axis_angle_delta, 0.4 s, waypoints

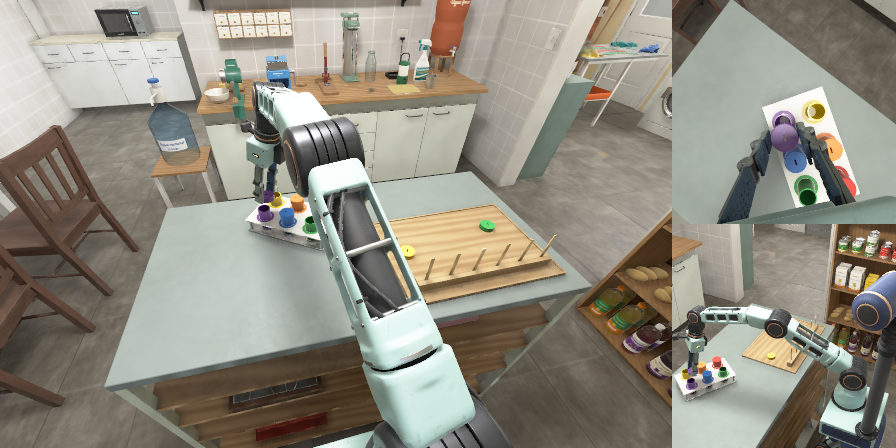R 723 160 150, 13 18 -97, 79 -61 0, 44. Base. Camera 1 116 643, 72 -17 -67, -23 -97 0

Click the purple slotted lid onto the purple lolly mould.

position: 0.9 1.7 -1.3; rotation: 0.25 -0.32 0.91 1.8; gripper: 2.9
base: 0.0 0.0 0.0
